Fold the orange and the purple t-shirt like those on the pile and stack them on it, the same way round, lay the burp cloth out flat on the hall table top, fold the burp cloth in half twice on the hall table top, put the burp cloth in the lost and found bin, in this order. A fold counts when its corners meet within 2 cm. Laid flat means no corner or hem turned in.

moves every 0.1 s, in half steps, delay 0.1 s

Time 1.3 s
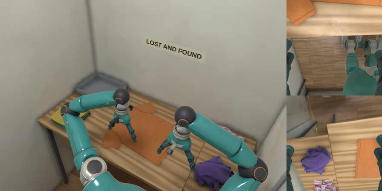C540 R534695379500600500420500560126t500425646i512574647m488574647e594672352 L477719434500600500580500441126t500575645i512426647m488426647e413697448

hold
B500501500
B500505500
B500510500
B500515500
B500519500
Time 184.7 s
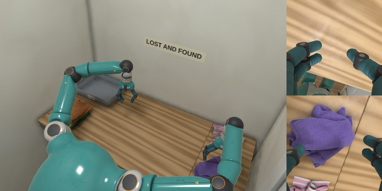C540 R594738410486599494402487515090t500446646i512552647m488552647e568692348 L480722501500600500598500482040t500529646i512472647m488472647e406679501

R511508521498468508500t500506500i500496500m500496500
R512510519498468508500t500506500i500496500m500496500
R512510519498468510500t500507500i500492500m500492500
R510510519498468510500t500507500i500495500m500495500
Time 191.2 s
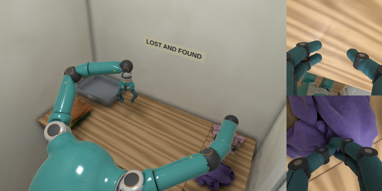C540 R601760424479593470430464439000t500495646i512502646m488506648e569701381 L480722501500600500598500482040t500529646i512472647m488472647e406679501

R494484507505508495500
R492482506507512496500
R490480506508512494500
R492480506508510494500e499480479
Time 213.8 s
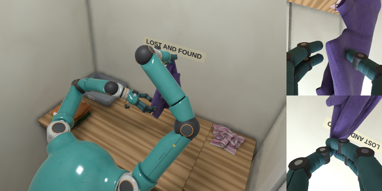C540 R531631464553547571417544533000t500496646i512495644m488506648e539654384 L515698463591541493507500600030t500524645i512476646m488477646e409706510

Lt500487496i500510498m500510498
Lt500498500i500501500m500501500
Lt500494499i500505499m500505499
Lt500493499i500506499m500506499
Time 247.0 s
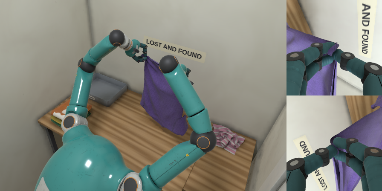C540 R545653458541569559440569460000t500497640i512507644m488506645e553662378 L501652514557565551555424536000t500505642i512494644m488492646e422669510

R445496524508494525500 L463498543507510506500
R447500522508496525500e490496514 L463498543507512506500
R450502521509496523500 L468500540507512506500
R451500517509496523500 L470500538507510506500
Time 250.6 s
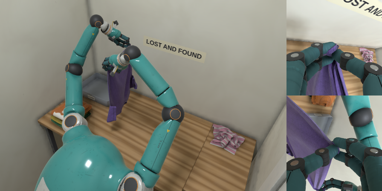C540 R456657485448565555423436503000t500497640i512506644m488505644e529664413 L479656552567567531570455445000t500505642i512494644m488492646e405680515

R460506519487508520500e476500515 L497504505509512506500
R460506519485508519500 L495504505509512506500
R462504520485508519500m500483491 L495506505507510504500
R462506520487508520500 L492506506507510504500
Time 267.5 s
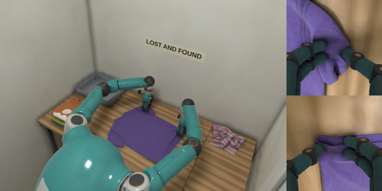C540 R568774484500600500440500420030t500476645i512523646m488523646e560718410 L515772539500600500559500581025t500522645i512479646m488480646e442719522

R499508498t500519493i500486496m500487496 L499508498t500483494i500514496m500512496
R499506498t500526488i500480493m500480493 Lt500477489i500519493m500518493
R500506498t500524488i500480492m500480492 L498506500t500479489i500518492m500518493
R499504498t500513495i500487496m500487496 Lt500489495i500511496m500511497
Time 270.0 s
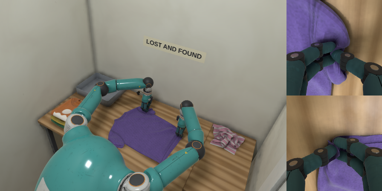C540 R566774481501600501440502420000t500495641i512507644m488508644e563718407 L513773537500600501559499581000t500504642i512494645m488494644e439719523

R496494493505500497500i500482491m500482491 L495486497502500499500m500518491
R498490493505498495500 L497482497505500497500
R497490495505498495500 L497482497505500497500
R497490497505500497500 L497484495503500497500
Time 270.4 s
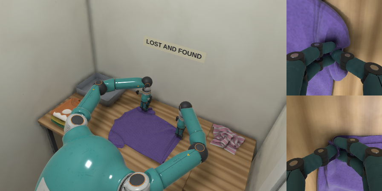C540 R565773480505600505441507419000t500496641i512507645m488508644e566718403 L512770536502600504559496581000t500504642i512494645m488495644e437718523

R499492498505500497500 L499488498
R499494498 L499492498
hold
hold
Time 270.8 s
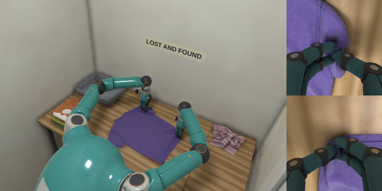C540 R565771479506600508441510420000t500496641i512507645m488508644e567717401 L511767535503600505559494581000t500504642i512494645m488495644e435716524

hold
R500498498502500499500 L499496498502500499500
R499496498 L496492493
R495496495505500497500 L493484488505500497500
R493496496507500496500 L489480485507500496500
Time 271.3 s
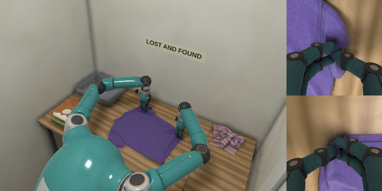C540 R565770479507599509441512420000t500496641i512507645m488508644e568716399 L511766534504600506559493580000t500504642i512494645m488495644e433715524

R495494495507500496500 L486478480508500494500
R496494493508500494500m500481491 L483478475508500494500
R494494492510500494500 L482478473508500494500
R494496490510500494500 L482480473508500494500
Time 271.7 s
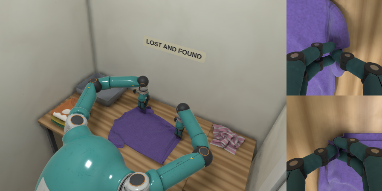C540 R564769478511598514442518421000t500496641i512507644m488508644e569716396 L508762531508599512559486580000t500504642i512494645m488495644e429714525

R494498490510500494500 L480484473507500496500
R494498490510500494500t500521488i500481491 L478488472507500496500
R492498490508500494500 L478490472507500496500
R495498488508500492500t500521487i500481490 L476494470507500496500i500519490
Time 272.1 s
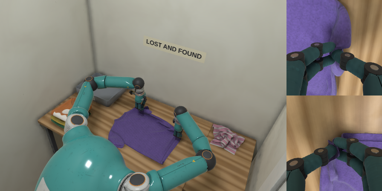C540 R562768476516596522443528423000t500496642i512507645m488508645e572716390 L503758524513597519558477578000t500504642i512494645m488495644e421711525

R495502488510500494500m500480490 L476498470507500496500
R493504488510500494500t500521487 L477504468507500496500
R490504489510500494500i500480490 L478508470505500495500
R490504489510500494500 L478512472505500495500
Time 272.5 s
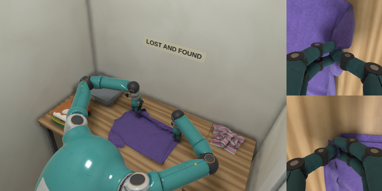C540 R561769474521593529445536425000t500496642i512507645m488508645e574716386 L498758517517595524557470577000t500504642i512494645m488495644e416710525

R492506490510500494500 L482516473505502495500
R494506490508500494500 L484518473505502495500
R494506490508500494500t500522486 L483520475505500497500
R492506492508500494500 L483524477505500497500
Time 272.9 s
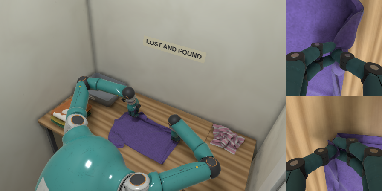C540 R559770472526590535447544427000t500496642i512507645m488508645e575717383 L494761511521594528556465575000t500504642i512494645m488495644e413711525

R494506492507500496500 L486526482505500497500
R495506495505500497500 L489524485505500497500
R497506495502500499500 L493520488
R499504498502500499500 L496514491
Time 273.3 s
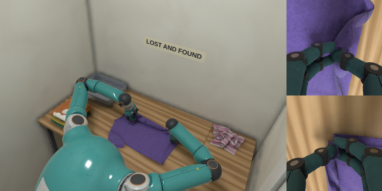C540 R558771470529587539449549429000t500496642i512507645m488508645e575718381 L491766508523592532555461574000t500504642i512494645m488495644e412714526

L497506495500500500500
hold
hold
hold
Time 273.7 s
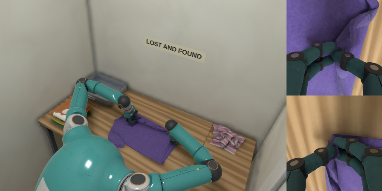C540 R558771470529587540449550430000t500496642i512507645m488508645e575719380 L491767507523592532555461574000t500504642i512494645m488495644e412714526

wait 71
L497502497
R500502498 L494504492
R500502498498502500500 L491504487
R499502498495502503500t500521487 L487504485e498492500
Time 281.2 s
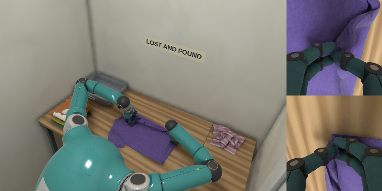C540 R558771470530587539448549430000t500496642i512507645m488508645e575719381 L489768505523592532555461574000t500504642i512494645m488495644e411714526

R497500497490500508500t500515492i500486493m500485494e498490508 L487504485495500503500t500486492i500513493m500512494
R496500491483500512500t500500499i500498499m500498499 L487504485490500508500t500501500i500500499m500500499
R491500486480500516500t500489503i500508501m500507501 L491502487485500511500t500512503i500491501m500490502
R486506480477500517500t500488503i500508501m500507501 L491504487483500512500t500512504i500491502m500490503
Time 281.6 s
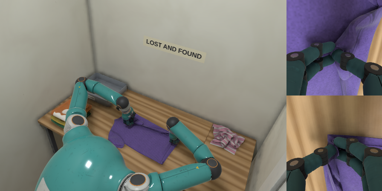C540 R556772468522593529445536425000t500493643i512509646m488509645e575717383 L487769502519595526556468576000t500507642i512492645m488492644e411713525

R484500480478500515500t500485504i500512501m500511502 L491502486483500512500t500515504i500488502m500487503
R482498481478500515500t500492502i500506501m500506501 L490500483483500512500t500507502i500493501m500493501
R482498479480500514500t500495500i500505500m500505500 L488500481483500512500t500505500i500494500m500495500
R485498478480500514500t500497500i500503500m500504500 L488500483483500512500t500503500
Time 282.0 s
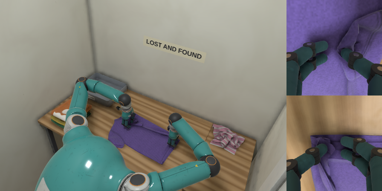C540 R552772463511598514441517421022t500479646i512519647m488519647e574716385 L484769498509599513559484579022t500520646i512481647m488481647e412713525

R488494481483500512500i500503500 L491496487483500512500t500503500i500496500m500497500
R492488484485500511500t500498500m500503500 L496490493485500511500t500503500m500497500
R495482488490500508500i500502500 L497482497490500508500
R498474493493500504500t500499500 L498474500495500505500t500502500i500499500m500498500
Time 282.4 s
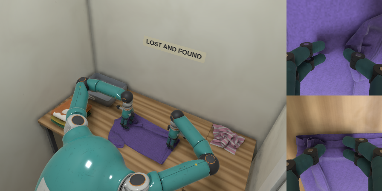C540 R550770459503600503441504420028t500477646i512522647m488522647e573715387 L482767496502600502559497580029t500524646i512477647m488478647e413712525

R497472497 L498470501i500499500
R499472498498500501500t500499500i500501500m500501500 L496470501498500501500i500499500m500499500
R500472498497500503500i500501500 L496472501
R504470499 L497474503498500501500
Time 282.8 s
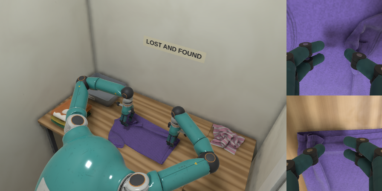C540 R550763458501600500441501420030t500476646i512523647m488523647e573713387 L482761496500600501559499580031t500525646i512476647m488476647e412710525

R502470500e498480500 L497474505
R502470500498500500500e498480500 L498474510t500501500i500499500m500499500
R502470500e497482505 L499474512e499486498
R502470500 L501474513
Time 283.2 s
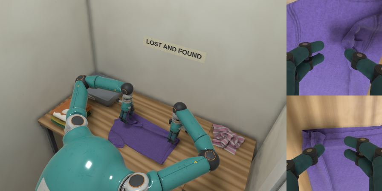C540 R550758458500600499441500420030t500476646i512523647m488523647e572709388 L481756497500600500560500580032t500525646i512476647m488476647e412709525

R502472499 L503474515
R505478497 L502478517500500502500
R504474499 L504476517
R504474501 L504478517
